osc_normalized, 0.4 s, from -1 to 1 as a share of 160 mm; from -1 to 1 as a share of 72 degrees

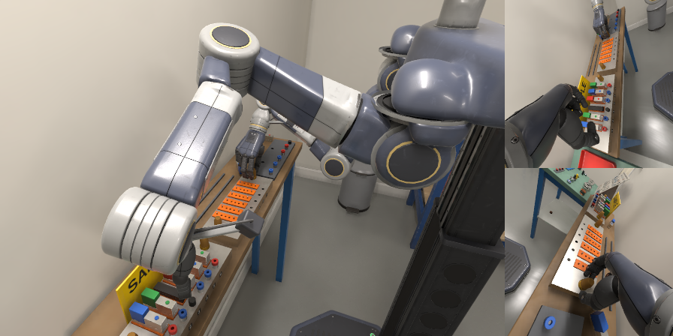R 454 -136 41, 0 0 -100, 13 99 0, 30, tips 15 24 124, 23 69 125, 6 69 126, -9 40 65, -22 39 60. L 369 396 177, 0 0 -100, -58 82 0, 18, tips 17 -23 106, 17 -70 107, 6 -44 74, -10 -40 66, -21 -39 60. Base. Camera 156 661 581, 30 -80 -52, -93 -36 2

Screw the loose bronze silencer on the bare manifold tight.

[0.004, 0.009, 0.002, 0.000, -0.003, 0.291, 0.39, 0.000, 0.000, 0.000, 0.000, 0.000, 0.000, 0.000, 0.000, 0.000, 0.000, 0.000, 0.000, 0.000, 0.000, 0.000, -0.003, 0.000, 0.001, 0.000, 0.000, 0.000, 0.61, 0.000, 0.000, 0.000, 0.000, 0.000, 0.000, 0.000, 0.000, 0.000, 0.000, 0.000, 0.000, 0.000, 0.000, 0.000, 0.000, 0.000, 0.000]
